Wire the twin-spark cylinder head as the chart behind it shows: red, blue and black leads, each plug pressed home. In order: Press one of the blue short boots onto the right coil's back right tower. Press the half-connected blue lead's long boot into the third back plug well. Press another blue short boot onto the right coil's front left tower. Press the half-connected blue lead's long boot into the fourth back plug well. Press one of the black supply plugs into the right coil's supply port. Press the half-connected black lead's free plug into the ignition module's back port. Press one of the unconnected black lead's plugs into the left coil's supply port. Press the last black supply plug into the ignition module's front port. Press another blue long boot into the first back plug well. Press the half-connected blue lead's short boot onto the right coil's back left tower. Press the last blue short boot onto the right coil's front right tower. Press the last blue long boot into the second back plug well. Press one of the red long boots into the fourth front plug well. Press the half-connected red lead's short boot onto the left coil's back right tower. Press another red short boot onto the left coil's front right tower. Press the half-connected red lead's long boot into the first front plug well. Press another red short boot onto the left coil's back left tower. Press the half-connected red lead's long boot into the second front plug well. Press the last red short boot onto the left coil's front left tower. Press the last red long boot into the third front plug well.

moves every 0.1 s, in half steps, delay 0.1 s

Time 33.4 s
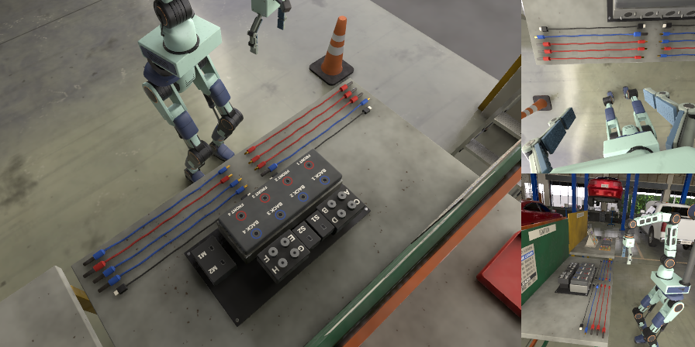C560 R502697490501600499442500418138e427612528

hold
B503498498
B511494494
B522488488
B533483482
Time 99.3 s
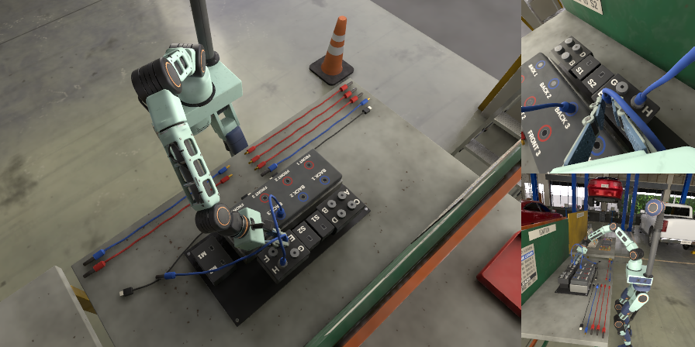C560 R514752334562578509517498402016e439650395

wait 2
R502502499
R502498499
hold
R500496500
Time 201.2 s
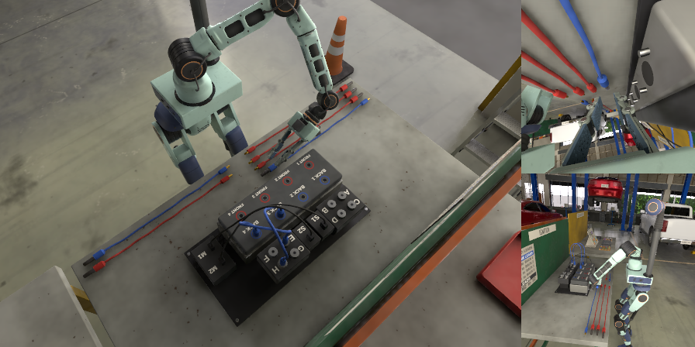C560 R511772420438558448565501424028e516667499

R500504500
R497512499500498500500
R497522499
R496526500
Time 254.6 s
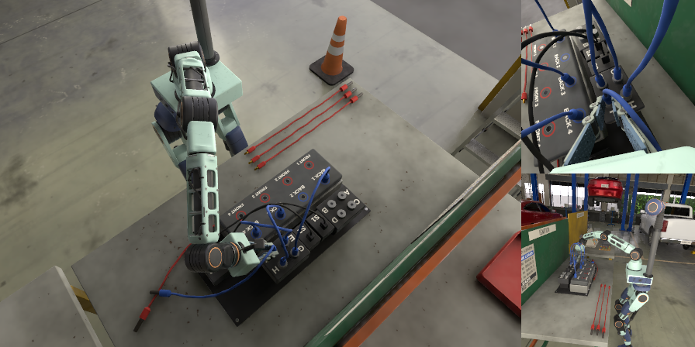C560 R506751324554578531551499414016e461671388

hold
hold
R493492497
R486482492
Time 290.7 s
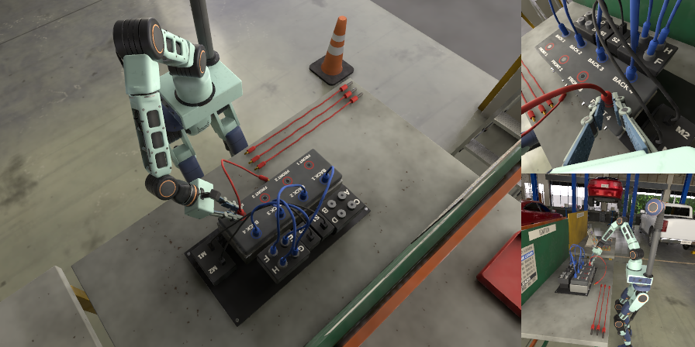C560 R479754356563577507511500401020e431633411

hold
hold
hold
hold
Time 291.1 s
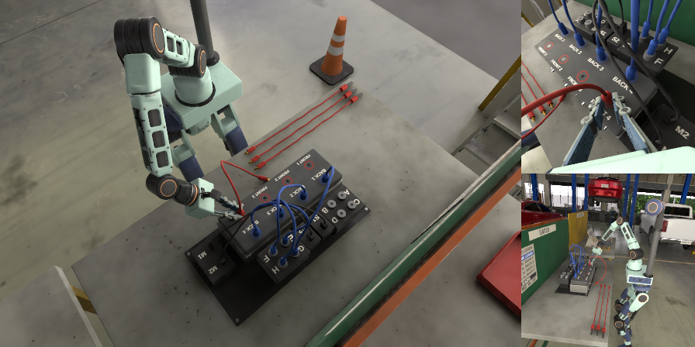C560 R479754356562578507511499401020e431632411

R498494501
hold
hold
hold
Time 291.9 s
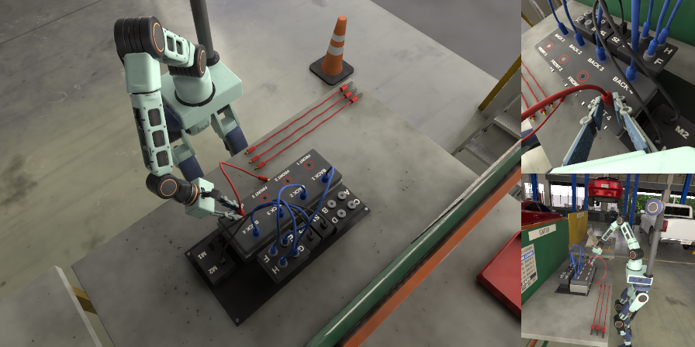C560 R479754356562578506511499401023e432632411

R493492500
R483480499
R472466496
R464454494
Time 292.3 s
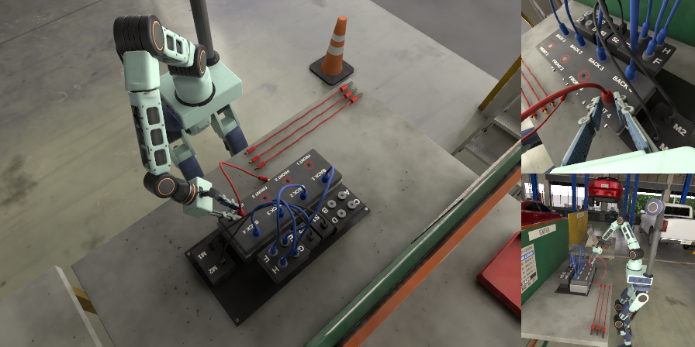C560 R477752356562578507511499401027e431631412

R462450496
R466454498
R472466496
R479476497
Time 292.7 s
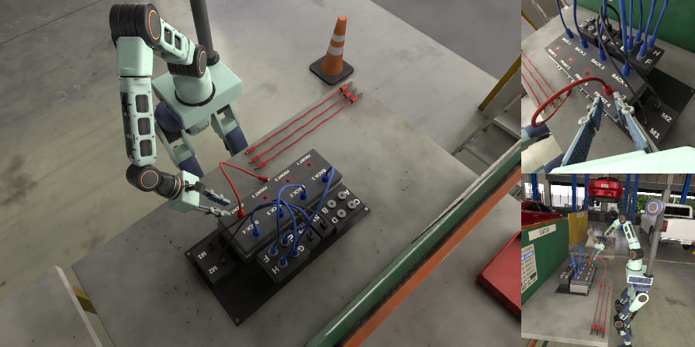C560 R469742355562578506511499401027e429627418

R490488499
hold
R500500500
hold
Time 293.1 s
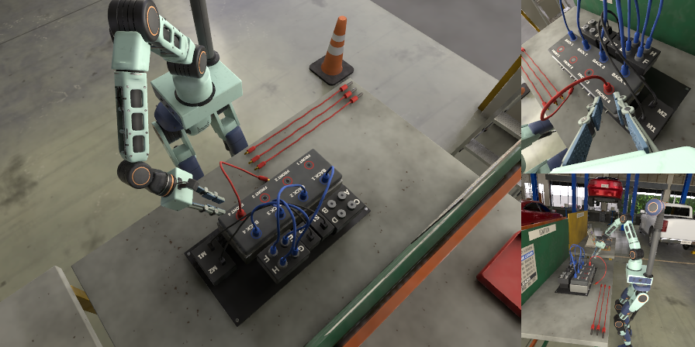C560 R467739355562578507511499401027e429626419

hold
R500490500e502490499
R500474500e502474499
R500458500e500460500
R500450500e499456503
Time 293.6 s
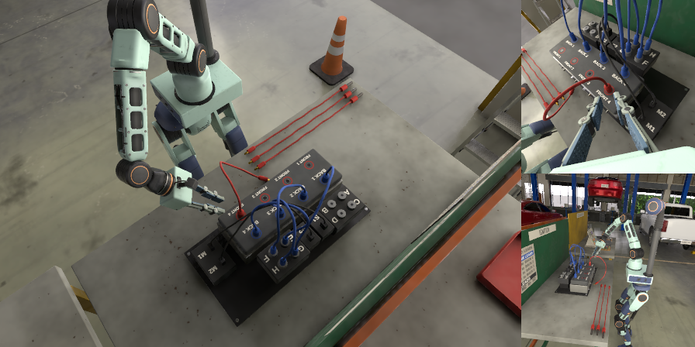C560 R467736355562578507511500401027e429624419

R500448500e500456504
R500454500e501458502
R500462500e501460497
R500470500e497462492
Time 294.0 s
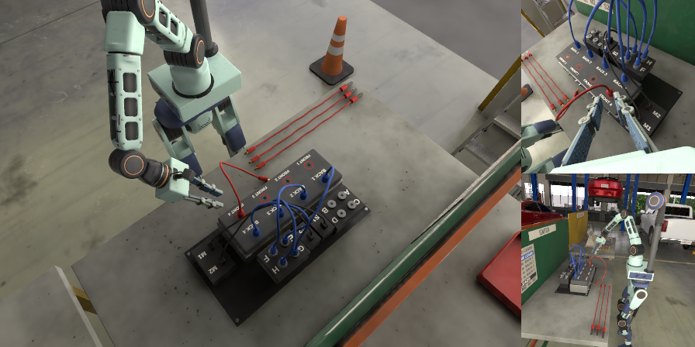C560 R467725355562578506511499401027e429614420

Re497478492
R500498500
hold
hold
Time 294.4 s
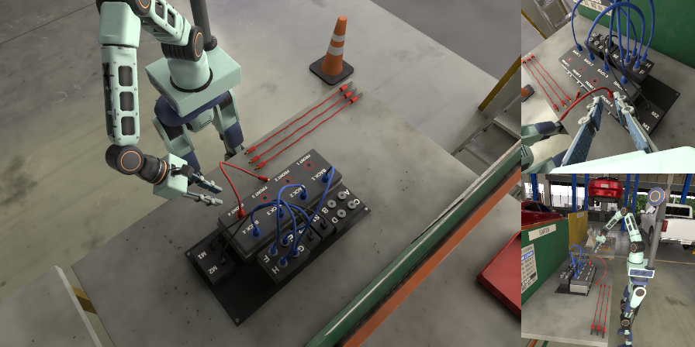C560 R467721355562578507511500401027e429609419

hold
R506496506506504501503
R512492511510512505500
R519490516517520508497
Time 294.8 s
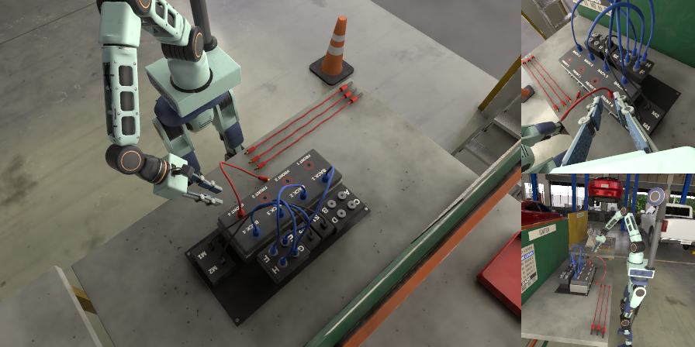C560 R467721355562578507511500401027e429609419

R523486521520524509500
R523488521522526510500
R523490521524528511500
R524492523522528512500
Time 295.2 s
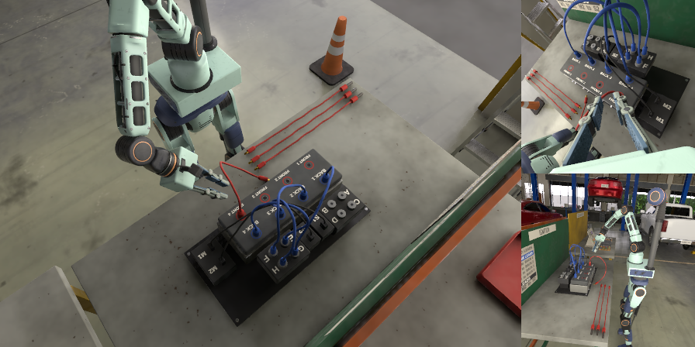C560 R471718360558581508492515401026e433606423

R524492523521528511500
R522492524521528511500
R522492524519528512500
R522494524519530512500
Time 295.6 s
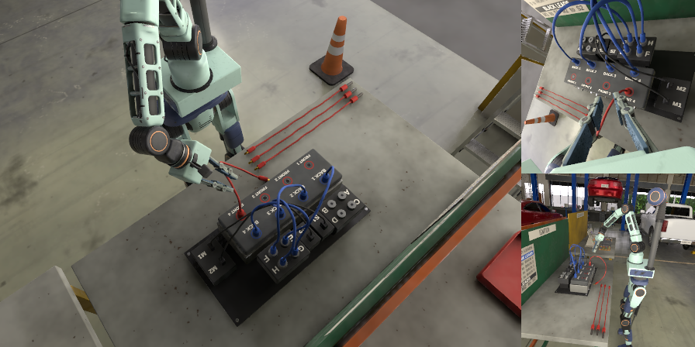C560 R477716366553584509470529409026e438603428

R522496524519530512500
R521498522519530512500
R522500524519530512500
R522502524518530510500
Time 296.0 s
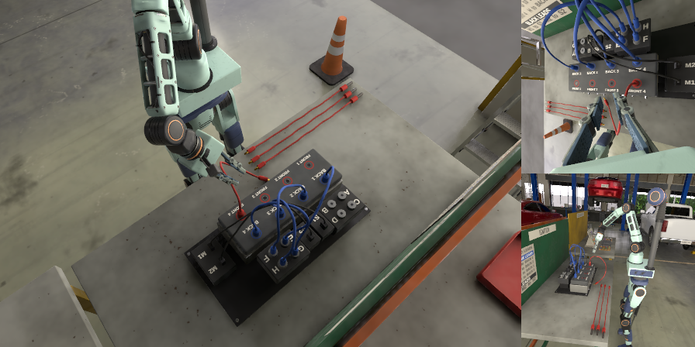C560 R482715371548587510447538424026e442601433

R522500524516530511500
R520502525516530511500
R520504525516532511500
R518506522516532511500
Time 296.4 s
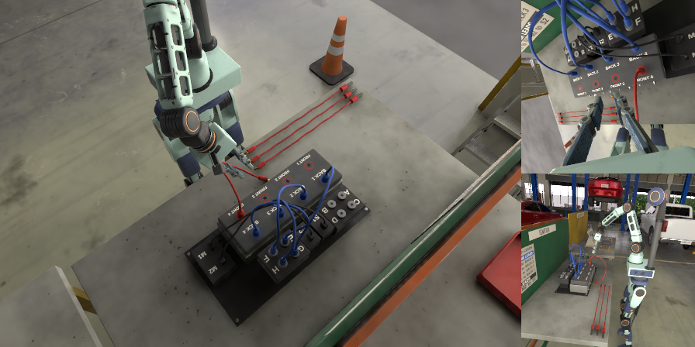C560 R487715377543590511428541444026e445600436

R518504522515532512500
R518506524515532512500
R518506524514532510500
R518508522514532510500
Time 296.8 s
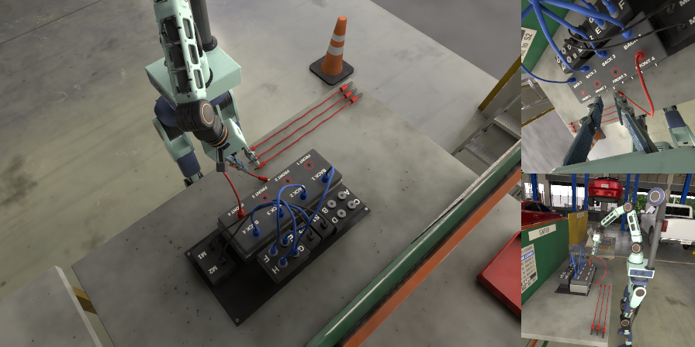C560 R491716382538592512415540465026e447599439

R515508521514532510500
R515510521512532511500
R513510520511534510500
R513512520511534510500
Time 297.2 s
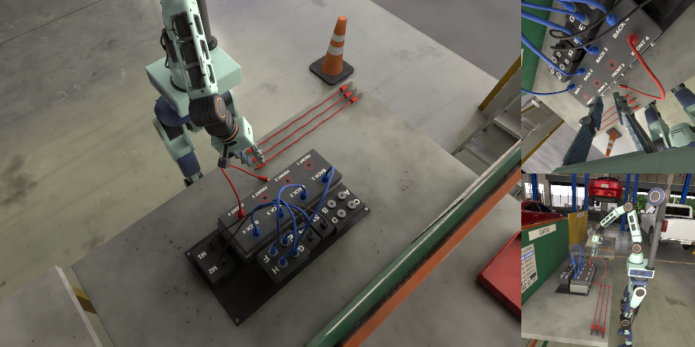C560 R495717387534593512407535491026e449598441

R512514523511534510500
R514514522511532510500
R513514520511534510500
R511518521511534510500
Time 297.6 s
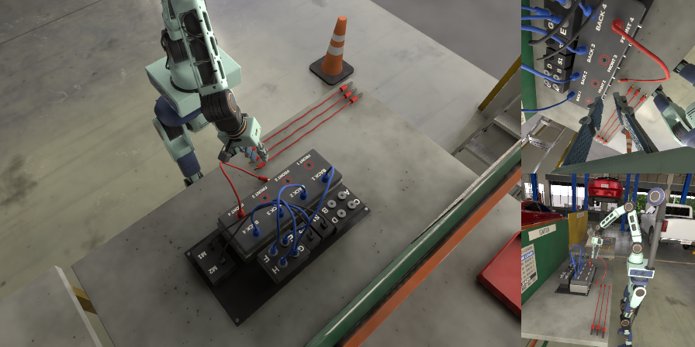C560 R500720392529595512406526521026e451598443

R509520522510534508500
R510520520508536509500
R509520518508536509500
R507522519507534507500
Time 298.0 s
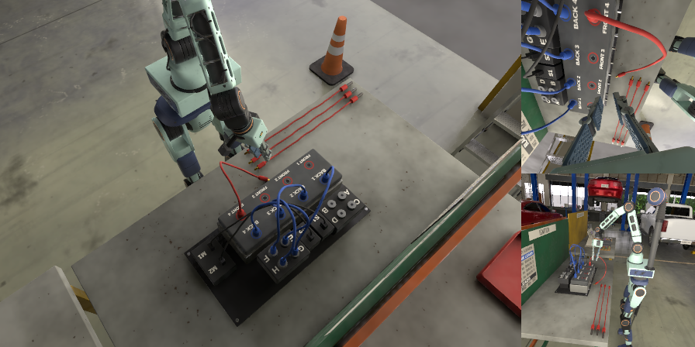C560 R502724396526596512414517547026e453598444

R507526519507534507500
R504528518507536507500
R503530517506536506500
R502532518506536506500
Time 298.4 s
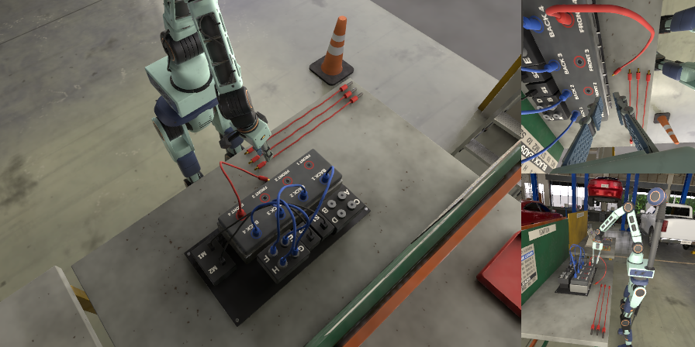C560 R504729399523597511426510567026e456599444

R500536519506536506500
R501540516505536504500
R500544514504536502500
R497546514504536502500
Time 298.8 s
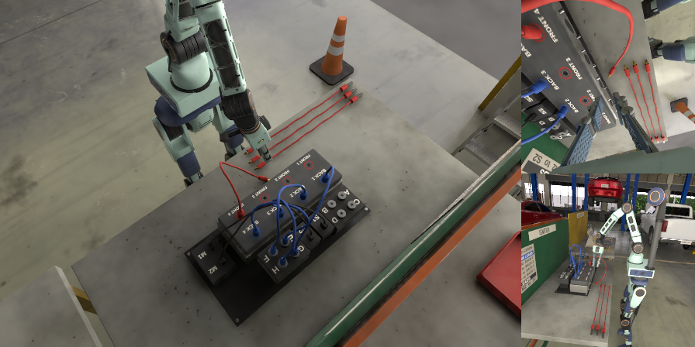C560 R505738402522597509450503587026e460600442

R499548513503536501500
R500554514502536499500
R499558513501534497500
R497548507501528497500
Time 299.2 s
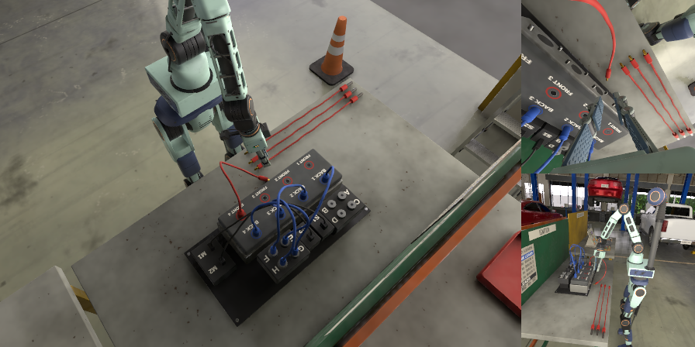C560 R505749405523597505476501597026e464603437

R495538503500520496500
R497532502498514497500e481518455
R497534499497514495500e465524440
R493536504499514498500e434534416
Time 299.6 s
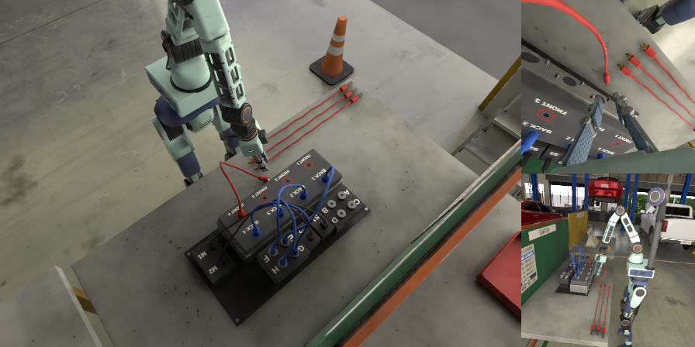C560 R505758405526597500493501600026e463608427

R484532512503510501500e403546401
R495520503500506496500e391554408
R506514494496506493500e405558427
R504516495496506493500e432554444
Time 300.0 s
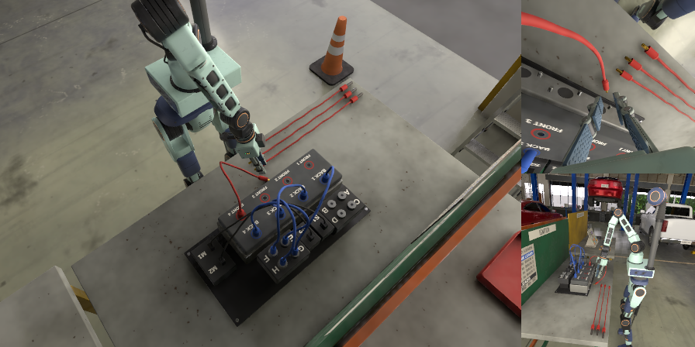C560 R503765406527596498501502600026e445617408

R502520499497506495500e447552453
R500524500497506495500e451558455
R498526501496504493500e454564456
R501520502496502493500e464552466
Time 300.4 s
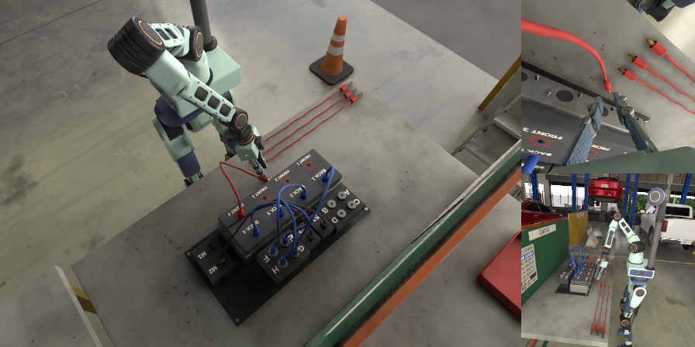C560 R503769406530595494506505600026e432629398

R501510502498502497500
hold
hold
hold
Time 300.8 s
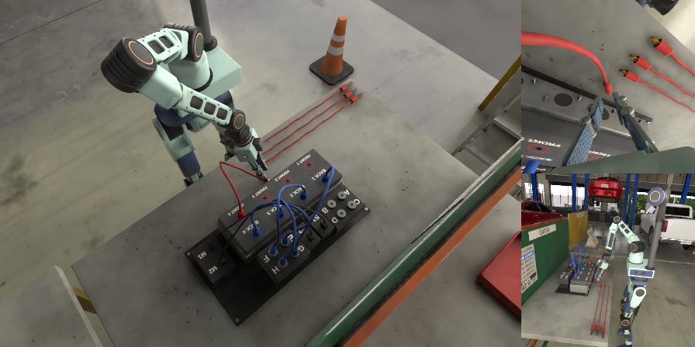C560 R503772406533594491507507600026e428636393

R498504501499500498500
R498512501496500498500
R498520501495500496500
R498524501494502494500
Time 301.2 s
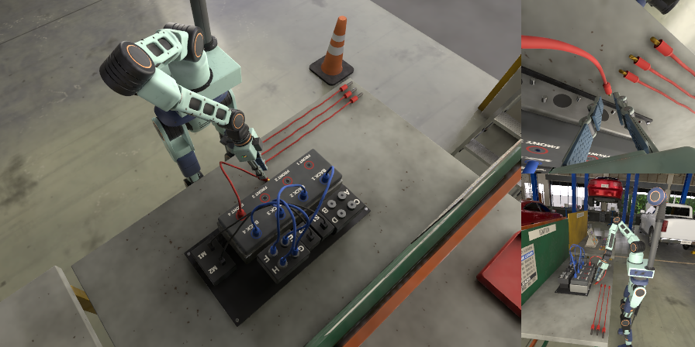C560 R503773406533594490507508599026e426639392

R499526503493502493500
R499526503493500493500
R498522501494500494500
R498518501
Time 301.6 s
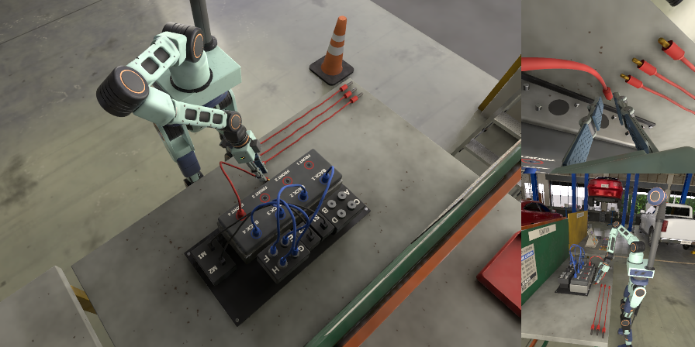C560 R503779406538591486509512599026e420652387

R498514501496502498500
R501510502
hold
R500502500
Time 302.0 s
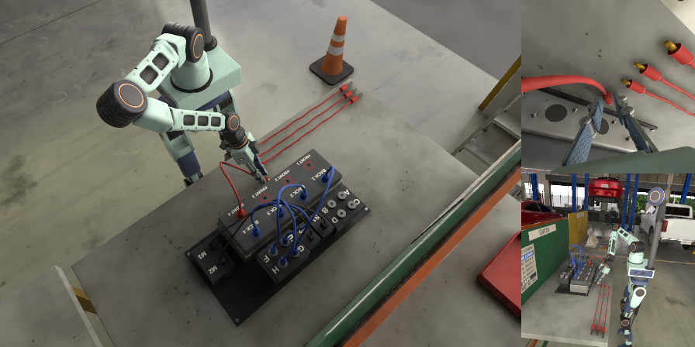C560 R503782407539590483510514598026e417659385

hold
hold
R500500500500500500482
hold
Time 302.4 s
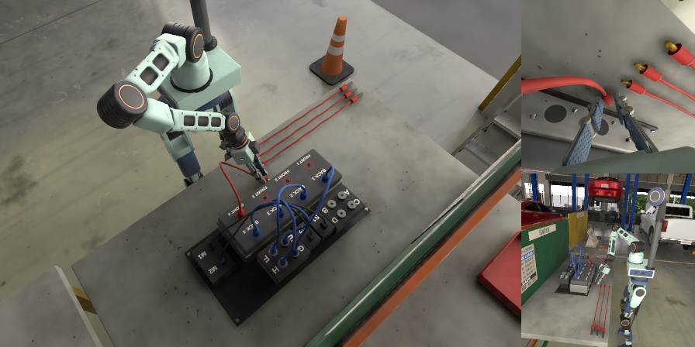C560 R503782407539590483510515598026e417659385

hold
hold
hold
hold
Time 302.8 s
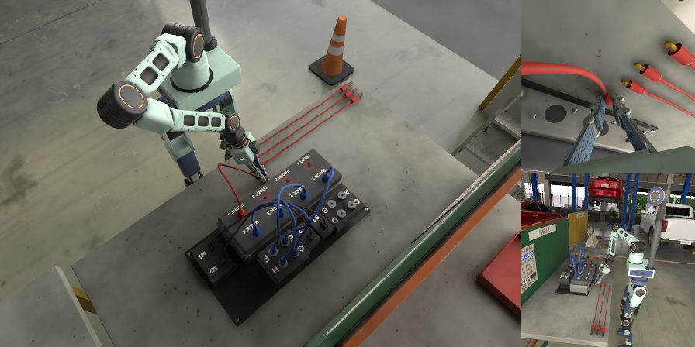C560 R503782407539590483510515598017e417659385

hold
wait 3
R499490498501498502500
R499478498503498505500
R502464499505498508500
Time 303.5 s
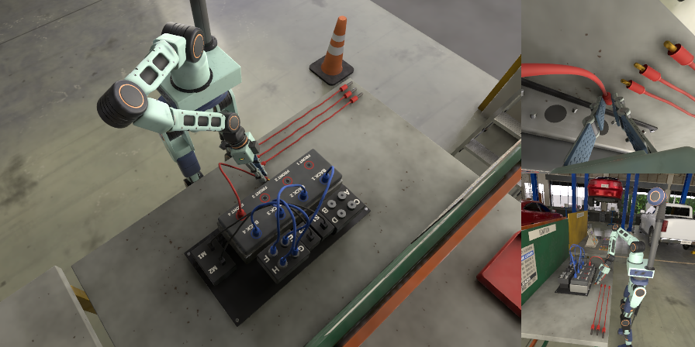C560 R503781406539590483509514599016e418658385

R502454499508498509500
R504442500509498511500
R506432499508498514500
R509438499507498512500e569380584
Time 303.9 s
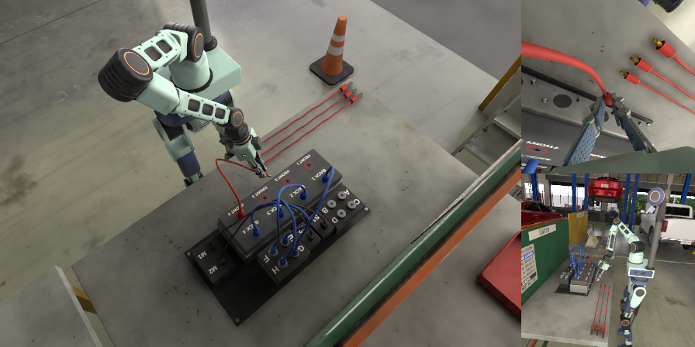C560 R503772406533594488507510599016e426637393

R506454499505498508500e558412577
R502462496506498506500e557428576
R508462495503498505500e546440570
R511462495502500503500e517464546
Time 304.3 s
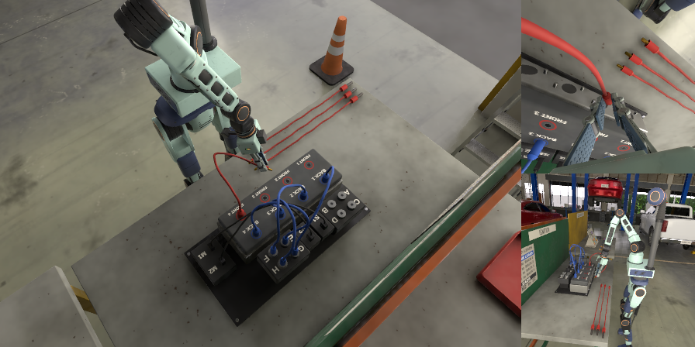C560 R504760406527596494505505600016e440615410

R510464496503500505500e480486517
R505466497503498505500
R508464497503498505500
R514450496504498507500
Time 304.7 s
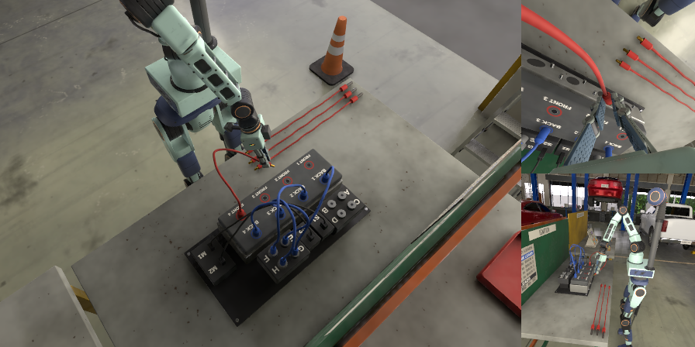C560 R506752405523597495504504600016e439610416

R517438494505496508500
R518434491505496508500
R519434488504496507500
R522432486504496507500
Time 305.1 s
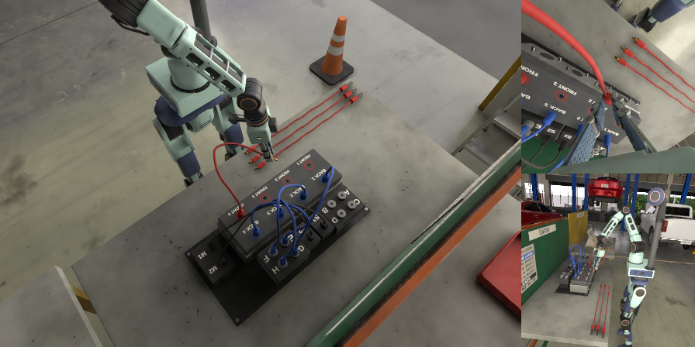C560 R510740404518598498501501600016e430611416

R524432485503496508500
R526434481501494506500
R528436478500494507500
R531438474500494507500
